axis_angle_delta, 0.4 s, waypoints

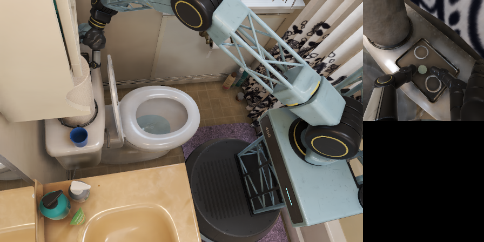R 737 -504 -20, 44 40 -81, 67 -74 0, 32, tips 0 -29 176, 30 122 159, 0 26 178, -30 124 157. Camera 679 185 1017, -26 -35 -90, -96 20 20

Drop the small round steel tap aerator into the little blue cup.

position: 0.0 0.0 -0.1; rotation: -0.28 0.07 -0.96 0.5; gripper: 2.3; thumb: 0.0 0.5 0.0; index: 0.0 0.3 -0.2; middle: 0.0 -0.5 0.0; ring: 0.0 0.0 0.0
